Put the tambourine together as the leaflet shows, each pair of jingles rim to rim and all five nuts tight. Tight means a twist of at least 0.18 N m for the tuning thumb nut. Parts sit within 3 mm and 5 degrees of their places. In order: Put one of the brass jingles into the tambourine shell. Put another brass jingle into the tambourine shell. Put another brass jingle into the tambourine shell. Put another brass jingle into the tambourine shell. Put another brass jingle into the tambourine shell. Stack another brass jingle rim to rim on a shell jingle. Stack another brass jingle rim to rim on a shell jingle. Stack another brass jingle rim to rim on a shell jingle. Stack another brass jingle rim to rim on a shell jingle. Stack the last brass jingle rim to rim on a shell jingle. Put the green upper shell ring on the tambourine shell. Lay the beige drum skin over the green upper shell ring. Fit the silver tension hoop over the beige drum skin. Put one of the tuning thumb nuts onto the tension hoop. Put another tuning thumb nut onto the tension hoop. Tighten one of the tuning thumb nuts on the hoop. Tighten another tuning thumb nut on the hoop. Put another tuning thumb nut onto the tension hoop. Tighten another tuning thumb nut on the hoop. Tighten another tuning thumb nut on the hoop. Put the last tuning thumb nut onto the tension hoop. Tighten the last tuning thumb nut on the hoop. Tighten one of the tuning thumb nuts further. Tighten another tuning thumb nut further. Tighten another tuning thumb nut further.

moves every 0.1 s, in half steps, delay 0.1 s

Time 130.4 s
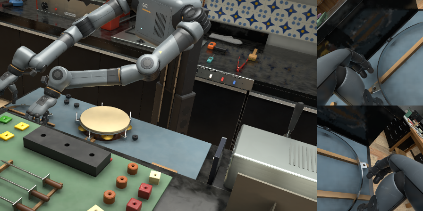C529 R359692561499600499427499432056t516510624i527583625m506583625r487540567e424626653 L407694523499600498553502585056t517489624i527417625m506417625r487460567e508631562

R508508493 L492510507
R510502492 L490502508
R512500492 L489498510
R510500492t501500500 L491498511
R508500493498498499500t502500500i500499500
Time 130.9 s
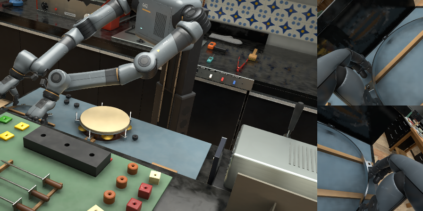C529 R361695559499600500427499432056t515511623i527584625m506583625r487540567e426627651 L405697524500600498552502585056t515489624i527417625m506417625r487460567e505630565

R508500493t503500500 Lt503500500
L492498507
Lt504500500
Rt504500501
Ri500498500
R511500490 L491498511t505500500
R514498489t504500500 L488496512
R514486489 L488484512
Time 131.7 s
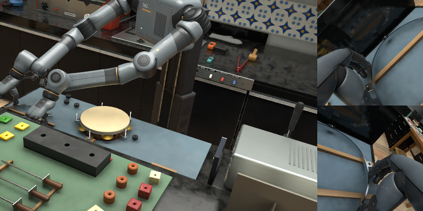C529 R361695559498600500426499432056t515511624i527584625m506583625r487540567e426627651 L405697524500600498552502585056t515490623i527417624m506417625r487460567e505630565

R512470488t505500500 L490468513t506500501i500500501
R513452486 L491450511
R516440488i500497500 L494438513t507500501
R528434491e481488529 L507432514t507500500
R545438492t506500500 L523436517t505500500i500498500m500501500e539510467
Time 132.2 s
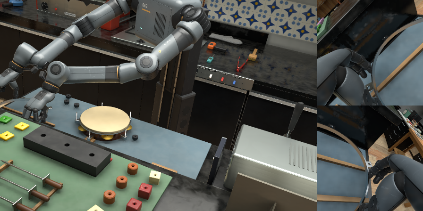C529 R361685559498600500426499432056t516510624i527584625m506583625r487540567e423626655 L405687524500600498552502585056t515490624i527417625m506417625r487460567e507630562

R570460494 L546456519t503495500i500500499m500503500r500500499e557522466
R590482494 L568480520t502491499i500503499m500505499r500500497e571534473
R598492496 L575492518t503491499i500505499e577536480
R598494496t506501500 L575496518t503496500m500501500r500500497
R597496498 L574496520t504499500i500506500m500498500r500500497
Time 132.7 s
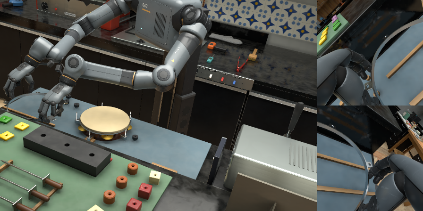C529 R381678561498600500426498433057t517509623i527583625m506583625r487540567e422630667 L425680526499600498552502586051t513485623i527414624m506421624r487460564e529639553

R597496498t506502500 L574496520t504500500i500505500r500500497
R597496498 L574496520t504501500i500504500m500498500r500499498
R599496499 L576498521
R599496499 L577496519t504501500m500499500r500500501e578508498
R597496498t506503501 L577496519t504501501i500503500m500499500r500500502e578502498
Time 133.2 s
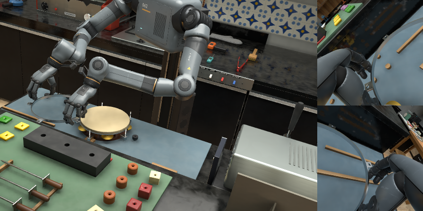C529 R401678563498600500426498432057t516509623i527583625m506583625r487540567e426635671 L446680528500600497551502586053t513487623i527415625m506419624r487459561e547643552

R597496498 L574498520t504501501r500500503e578502502
R597496498i500498499e517518497 L574498520r500500502e578500507
R597496498t506504500e518516495 L574496520t504501500e579494509
R597496500t504502500i500498500 L574496520r500501501e578488511
R598496500t502505499i500497500m500498499r500500498 L574496520m500499500
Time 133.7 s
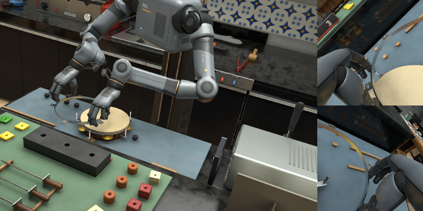C529 R424678565498600500426498432057t516510624i527583624m506583625r487540567e430640672 L469680531500600497551502586055t513488623i527415625m506418624r487459564e570643553

R597496500t501505500r500500497 L572498519r500500501
R589498498i500497500r500500497 L564500518
R575502499t503503500i500497500r500500497 L552504517
R556510497t503502500i500498500r500501498 L534510513
R540514494t503501500m500501500 L517514512
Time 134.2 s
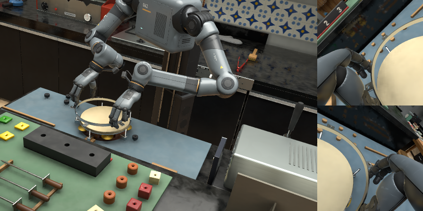C529 R444679567498600500426498433055t514511623i527584624m506581624r487540563e437646670 L488681533500600498551502586056t514489623i527416625m506417624r487460565e590638558

R527510494t503500500r500500501 L503510512
hold
Rr500500502
Ri500498500
R514496493
R516498494t503500500r500500501 L493496510
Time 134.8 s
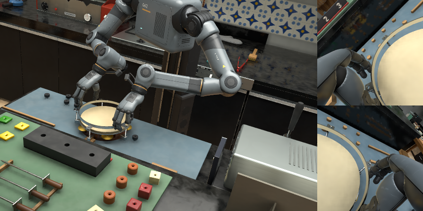C529 R446682567498600500426498433056t514511623i527584624m506582624r487541564e439647670 L490683533500600498551502586056t514489623i527416625m506417624r487459565e594637560

R519500493 L493498510
R519502493496496498500 L495500511
R518502495m500501501 L495500511499504502500
R518498495497496497500
L491496509
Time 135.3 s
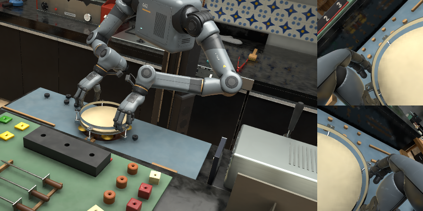C529 R447683567498600499426498433056t514511623i527584624m506583624r487541565e439647670 L491684533500600497551503586056t514489623i527416625m506417624r487459565e595636560

hold
Rr500499501
hold
R514498493 L489496510
R514500493496496498500 L489498510501504503500
R514500493
R514500493 L491500511
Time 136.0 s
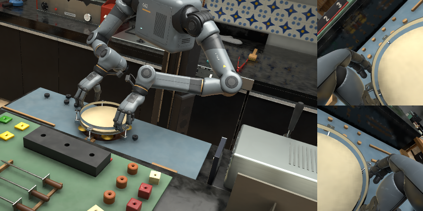C529 R447683567498600499425498434056t514511623i527584625m506583625r487540566e439648671 L491684533501600497552503586056t513489623i527416625m506417624r487459565e595636560

R514502493 L491502511
R514504493 L490504508
R514506493 L490506508
R514508493 L491506511
R514508493e496498498 L491506511
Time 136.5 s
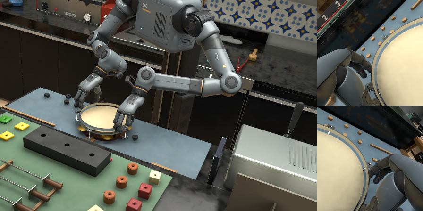C529 R447685567498600499425498434056t514511623i527585625m506583625r487540566e440648671 L491686533501600497552503586056t513489623i527416625m506417624r487459565e595637561

R514506493 L491506511
R514504493 L489506510
R514504493 L490506508
R514504493 L491504509
R514502493 L491502511
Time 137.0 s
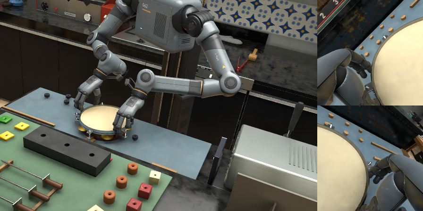C529 R447688567498600499425498434056t514511623i527585625m506583625r487540566e439648671 L491689533500600497552503586056t513489623i527416625m506417624r487459565e594637561

R513500495 Le496496494
hold
L492500507
L492502507502504501500
hold
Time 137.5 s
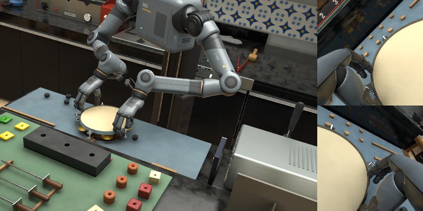C529 R448688567498600498426497433056t515511623i527584624m506583625r487540566e440648672 L491689533500600497552503585056t515489623i527416624m506417624r487459565e594637561

hold
R504500500 L499500502i500501500
R498500505t503498501i500499500m500501500 L505500498t503501500i500500501m500499500r500500501
R495498506t502496501i500501500m500503500 L509496495t502503500i500498500m500497500
R492492507t501496500i500503500m500504500r500500501 L510490493t501504501i500497500m500495501
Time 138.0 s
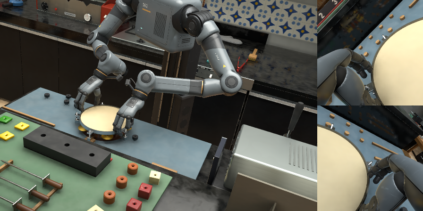C529 R447688568499600498426497433057t516510623i527584624m506583625r487540566e439648672 L491689533500600497553503585057t515490623i527416625m506417624r487459565e595636560

R495476506 L506474496r500500501
R497460503t500498500m500502500 L503458499m500498500
R498452499 L502446501
R500452500 L500446500
R500470500 L500466500
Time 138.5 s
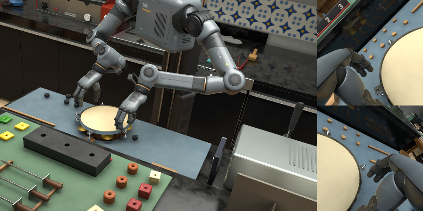C529 R446680569499600497427497432065t516506624i527587624m506587625r487540567e438647673 L493680532500600497553503585065t516494624i527413625m506413624r487459567e597633559

hold
hold
R500500500
R500498500
R500490500e494488499 L500490500e500486496
R502474501e494472499 L500474500e500470496
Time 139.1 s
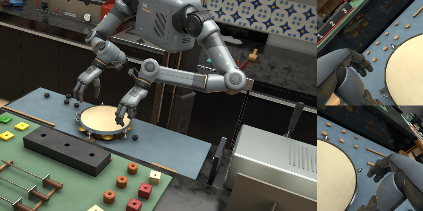C529 R446676569499600498427498432065t516506624i527587624m506587625r487540567e437646672 L493676532500600497553502585065t516494624i527413625m506413624r487459567e597632558

R500460500e498460499 L499460502e501460498
R499452502e500456500 L499450502e500456500
R499448502e498456499 L500446500e501454498
R499454502e500458500 L500454500e501458498
R500462500e500460500 L500462500e500460500
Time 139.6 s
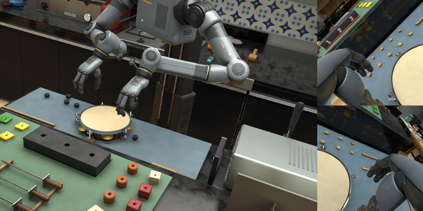C529 R446664569499600497427497432065t516506624i527587624m506587625r487540567e436636672 L493663532500600497553503585065t516494624i527413625m506413624r487459567e597622557

R500472500e501462503 L500472500e501462503
Re501476503 Le501478503
R500498500
hold
L500498500
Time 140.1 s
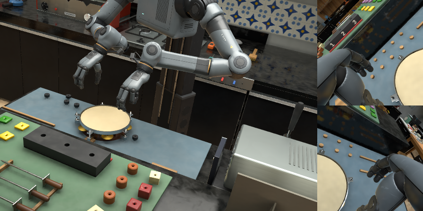C529 R446659569499600498427498432065t516506624i527587624m506587625r487540567e437628672 L493659532500600497553503585065t516494624i527413625m506413624r487459567e597614557

hold
hold
B500500507
B500500520
R503500499 B500500537
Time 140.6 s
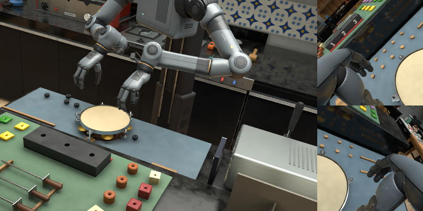C529 R447659568499600498427498431065t516506624i527587624m506587625r487540567e436628671 L494659531500600497552503585065t516494624i527413625m506413624r487459567e597614558

L503500497 B500500550
B500500560
L505500498 B500500566
B500500570
B500500572
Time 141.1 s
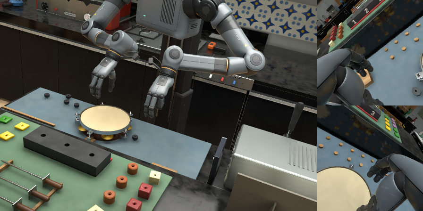C529 R467659551499600498444498418065t516506624i527587624m506587625r487540567e435628653 L521659526500600497533502594065t516494624i527413625m506413624r487459567e615614572

B500500571
B500500566
B500500557
B500500546
L497500501 B500500534
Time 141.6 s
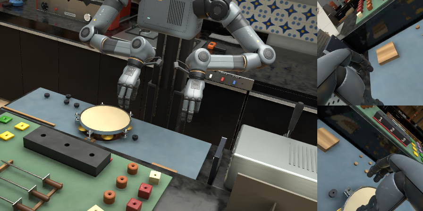C529 R496659538500600497467498406065t516506624i527587624m506587625r487540567e439628625 L555659527501600497507502600065t516494624i527413625m506413624r487459567e634614599

B500500521
hold
R496500500 L496498500
hold
hold
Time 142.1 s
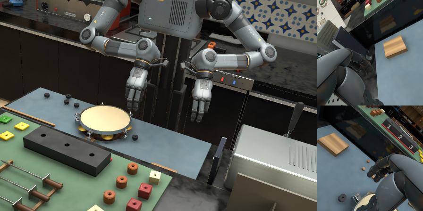C529 R500659537500600497471498404065t516506624i527587624m506587625r487540567e440628621 L559659528501600497503503600065t516494624i527413625m506413624r487459567e636614603

hold
hold
R503522497500488500500t500504500i500495500m500496500
R505548494502476501500t500509500i499490500m500490500
R507572490502464501500t500512500i499487500m500488500
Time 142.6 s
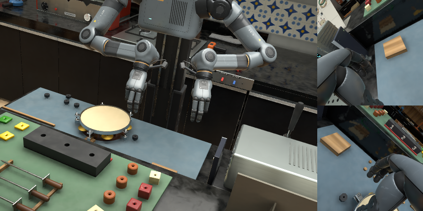C529 R500663536500600498476498403060t516508624i527584624m506585625r487540567e439628622 L559659528501600497504503600065t516494624i527413625m506413624r487459567e636614603

R509588489503456499500t500511500i499494500m500490500
R510592487503454499500t500503500i500495500e484488497
R513586486501456498500t500502500m500497500e491488487
R510570487500466500500t500499500i500499500m500499500e499492488
R506548492500478500500t501504499i500498500m500497499r500500499e504498491
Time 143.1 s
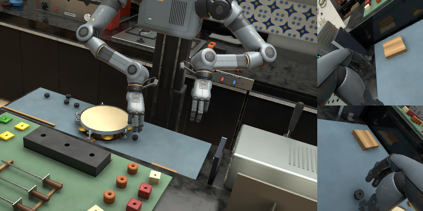C529 R503687532499600500518500402038t516518624i526573625m506573625r487540567e436626621 L559659528501600497504503600065t516494624i527413625m506413624r487459567e636614603

R504524495t500502500i500499500m500500499r500501500e502500496
Rt500503500m500499500
Rt500501500m500501500
hold
R500500500m500501500r500499500
R499508497500496500500
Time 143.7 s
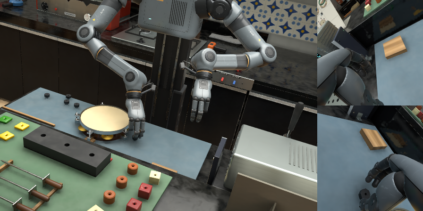C529 R504690532500600500522500402034t517521623i526572625m506572624r487541567e437626620 L559659528501600497504503600065t516494624i527413625m506413624r487459567e636615603

R497516497499494497500
R497518497
R496518498t500502500i500498500m500498500
R500512500t500508500i499492500m500492500
Rt500503500i500497500m500497500
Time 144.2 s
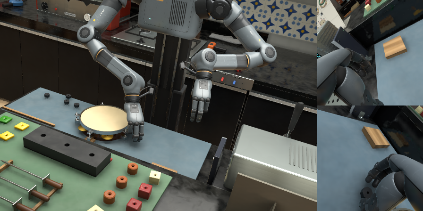C529 R503694531501600500525500403032t517522623i526571625m506571624r487540567e437626620 L559659528501600497504502600065t516494624i527413625m506413624r487459567e636615603

R500502500t500504500i500498500m500498500r500500499
R500502500t500501500i500498500m500498500r500501500
R500502500t500503500i500495500m500496500
R500502500t500504500m500496500
R499502502t500504500i500496500m500496500
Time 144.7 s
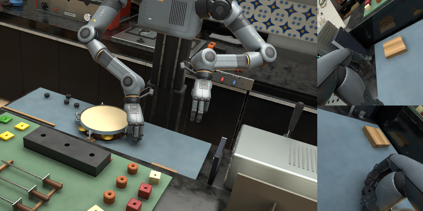C529 R503695531501600500525499403020t517528624i525564625m506565625r487541567e438626620 L559659528501600497504502600065t516494624i527413625m506413624r487459567e636615603

R499500502t500502499i500499499m500499499
R499486502t501506498i500497499m500498499r500500498
R500468500500498500500t501510497i500496498m500496498r500500497
R500452500500488500500i500496499r500500497
R498448499500476500500i500495499r500500497
R498458499500462500500r500500497
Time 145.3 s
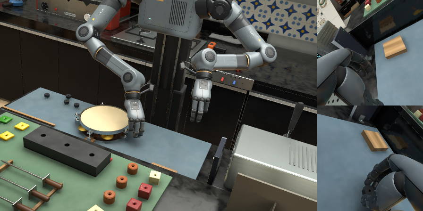C529 R503689531501600500528499404018t517529623i525564624m506565624r487541564e435624620 L559659528501600497504502600065t516494624i527413625m506413624r487459567e636615603

R498468499500448500500r500500497
R498472499500442500500r500500497e460422453
R496472498500440500500e466412448
R490474498502440501500r500501497e477410448
R485478500503440499500
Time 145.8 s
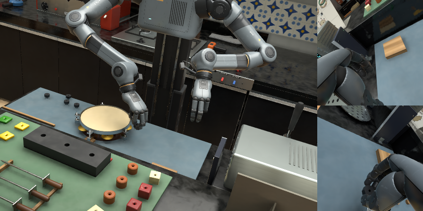C529 R503678531500600499573499432018t517529623i525563624m506565624r487541559e424602607 L559659528501600497504503600065t516494624i527413625m506413624r487459567e636614603

R477486496503442499500
R472496494500442500500r500501499
R474504495500440500500
R476508496501442498500
R479512497501450498500
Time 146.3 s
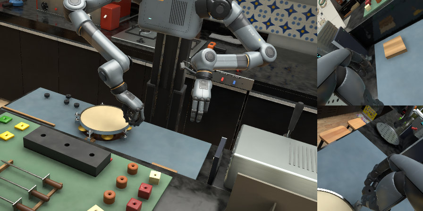C529 R497677530499600499597500476018t517529623i525563624m506565624r486543557e425592599 L559659528501600497504503600065t516494624i527413625m506413624r487459567e636614603

R481516498503462499500
R487510499502480501500
R496502498500494500500
R500500500
hold
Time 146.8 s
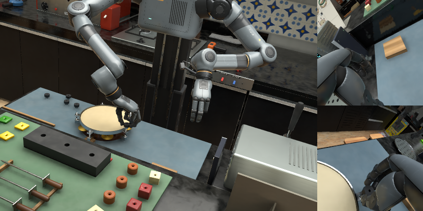C529 R493679529501600499600499505018t517529623i525563624m506565624r486543557e430596596 L559659528501600497504502600065t516494624i527413625m506413624r487459567e636614603

hold
hold
hold
R501504498
R502506496
R501506498
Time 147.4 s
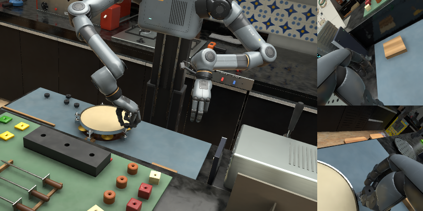C529 R494680529501600500600499505018t517529623i525563624m506565624r486543557e431596596 L559659528501600497504502600065t516494624i527413625m506413624r487459567e636614603

R498506499
R499506502
R499508502
R499512502
R500500500
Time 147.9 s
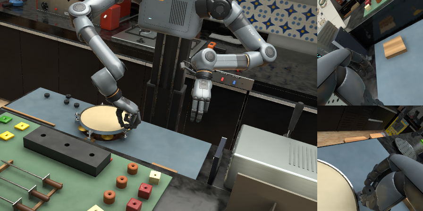C529 R494681529501600499600499504018t517530623i525563624m506565624r486543557e431597596 L559659528501600497504503600065t516494624i527413625m506413624r487459567e636614603

hold
hold
hold
R499500502
hold
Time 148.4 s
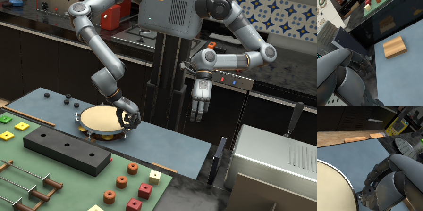C529 R494681529501600500600499505018t517530623i525563624m506565624r486543557e431597596 L559659528501600497504502600065t516494624i527413625m506413624r487459567e636614603

R497500501
R495498502
R493498501
R496498500
hold
